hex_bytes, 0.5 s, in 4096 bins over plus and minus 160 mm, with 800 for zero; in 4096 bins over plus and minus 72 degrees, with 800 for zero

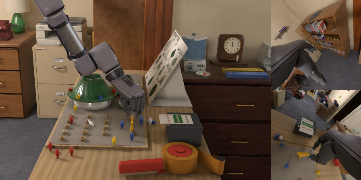R 4 475 1057, 0 100 0, 92 0 -39, 6, tips 15 31 123, 22 60 124, 5 44 74, -11 40 66, -27 38 59. L -759 -28 1961, 0 100 0, -50 0 -87, 96, tips 15 12 123, 26 -105 124, 5 -106 125, -16 -106 122, -40 -102 103. Base. Camera 1439, 1 34 94, 100 -3 0

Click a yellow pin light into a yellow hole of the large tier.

72C8659A480480289BDDB8037B98168078528178008008007FF7FC80D8007F3808800800800800800800000800800800800800800800800800800800800800800800800800800
